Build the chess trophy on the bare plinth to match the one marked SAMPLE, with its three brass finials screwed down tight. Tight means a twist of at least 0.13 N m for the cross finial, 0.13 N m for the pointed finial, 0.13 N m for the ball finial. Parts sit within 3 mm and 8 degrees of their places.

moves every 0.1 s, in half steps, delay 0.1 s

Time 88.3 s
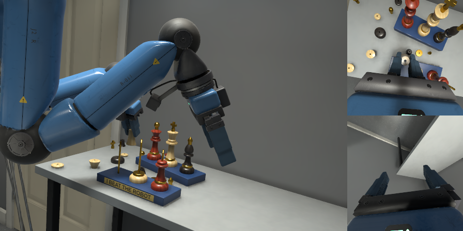C511 R529549415545589507490497599094e440545400 L474573538523588541587500451022e388546491

L534440427
L533452431498502500500
L526470442
L522486455500502500500
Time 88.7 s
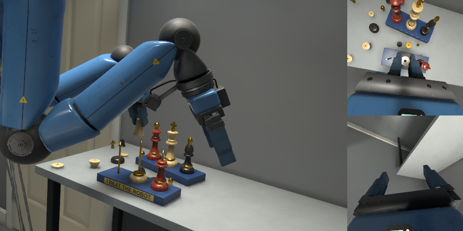C511 R529549415545589507490497599094e440545400 L481562524524588541586500450022e395545491

L515500474500502500500
L505510489
L499510496
L500506498
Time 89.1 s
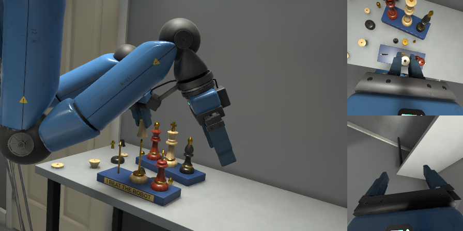C511 R529549415545589507490497599094e440545400 L483563520524588541586500449022e396545490

hold
hold
hold
L500502500
L500506502
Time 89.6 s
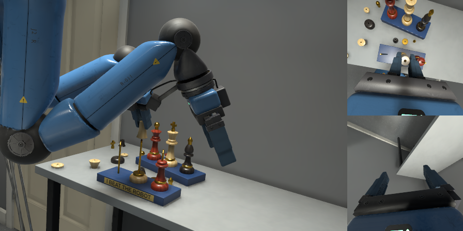C511 R529549415545589507490497599094e440545400 L483564520524588540586500449022e396545490

L498508502
L498508500
L500506498
L500506498
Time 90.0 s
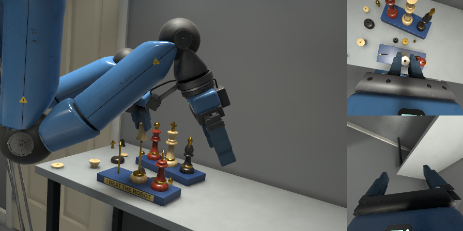C511 R529549415545589507490497599094e440545400 L483566520524588540586500449022e395545490

L500504500
hold
hold
L500512500
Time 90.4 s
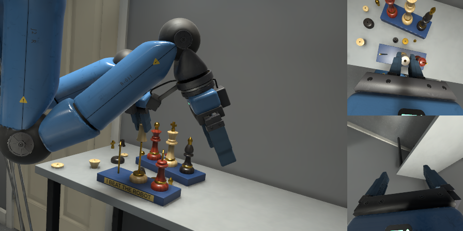C511 R529549415545589507490497599094e440545400 L483566520524588540586500449022e395545490

L500526500
L500544500
L500560500
L500568500
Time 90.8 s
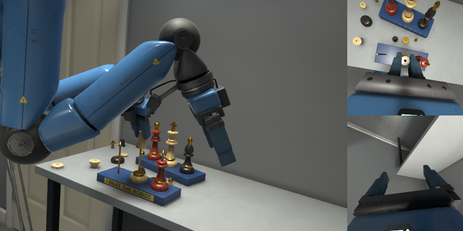C511 R529549415545589507490497599094e440545400 L483576520524588540586500449022e392545490

L500568500
L500564500
L500556500
L500538500
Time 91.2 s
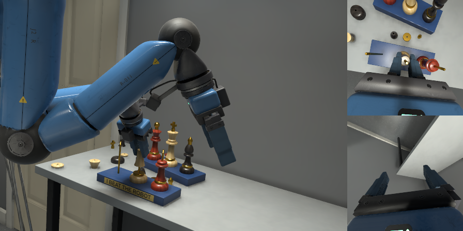C511 R529549415545589507490497599094e440545400 L483590520524588541586500449022e389545490

L500522500500500500513
hold
L500502500
hold
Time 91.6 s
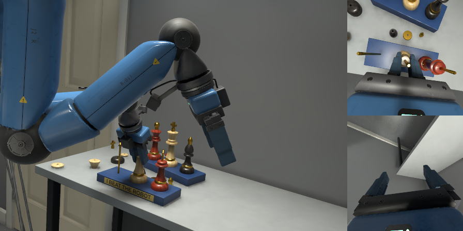C511 R529549415545589507490497599094e440545400 L483593520524588541586500449032e389545490

hold
hold
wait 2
L500486500
L500470500
